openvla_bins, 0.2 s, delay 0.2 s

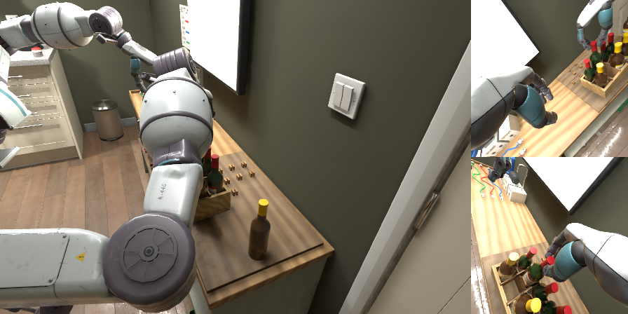R -117 -94 848, -2 82 58, 43 -51 74, 13, tips 21 40 153, 30 77 155, 6 70 154. L -325 -264 1002, -3 84 54, -99 5 -13, 32, tips 21 -31 153, 30 -84 155, 6 -84 154. Base. Camera 1397, 4 -84 -54

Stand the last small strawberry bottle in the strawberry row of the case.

128 136 133 128 128 128 0 128 128 128 128 128 128 128 128 128 128 128 128 128 128 128 70 128 128 128 128 128 128 128 128 128 128 128 128
